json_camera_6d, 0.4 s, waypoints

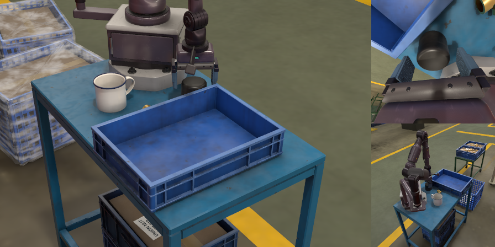R 23 -115 1499, -1 81 59, -100 3 -6, 94. Camera 791, 0 -84 -55
{"arm": {"position": [0.023, -0.115, 1.499], "rotation": [0.064, 0.589, -0.805, -0.998, 0.027, -0.059], "gripper": 0.094}}

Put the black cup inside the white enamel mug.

{"arm": {"position": [0.023, -0.115, 1.499], "rotation": [0.056, 0.590, -0.805, -0.998, 0.024, -0.052], "gripper": 0.055}}
